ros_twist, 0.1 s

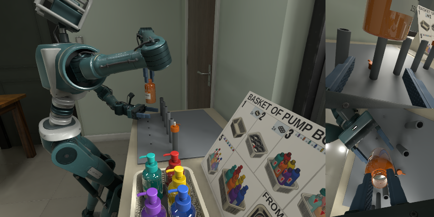R 341 -217 1068, 1 0 -100, 100 10 1, 23. L 339 -228 895, 51 -86 0, -86 -51 0, 80. Base. Camera -114 -1010 1241, 52 78 -34, 82 -57 -4

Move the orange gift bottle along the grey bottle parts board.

right_twist: {linear: {x: 0.000, y: -0.006, z: -0.178}, angular: {x: 0.03, y: 0.01, z: 0.26}}
right_gripper: {position: 0.000}
left_twist: {linear: {x: 0.000, y: 0.000, z: 0.000}, angular: {x: 0.00, y: 0.00, z: 0.00}}
left_gripper: {position: 0.080}
cmd_vel: {linear: {x: 0.000, y: 0.000}, angular: {z: 0.00}}
